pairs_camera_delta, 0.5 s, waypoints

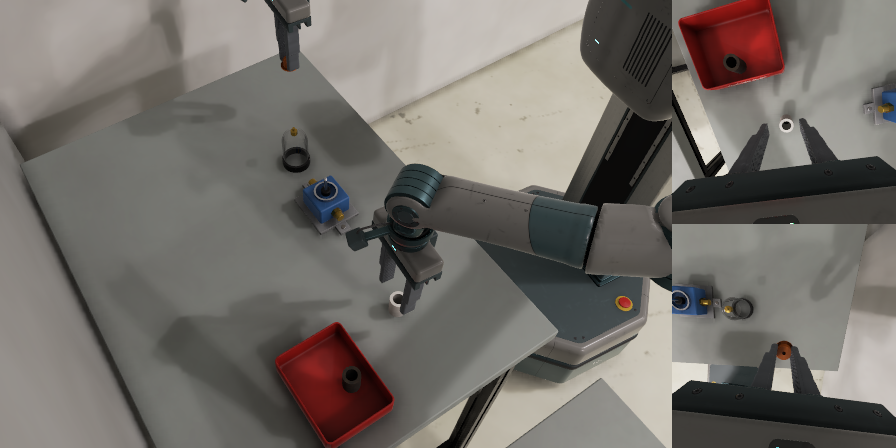R -95 -334 1299, 1 56 83, -47 -73 50, 24. L 103 112 1082, -2 58 82, -47 -73 50, 57. Camera 1041, 0 -57 -82

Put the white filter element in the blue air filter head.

R: position x=+0 y=+0 z=+0 grip=-10 | L: position x=+5 y=-1 z=+12 rotation rx=+0.9 ry=+1.4 rz=-0.9 grip=+1
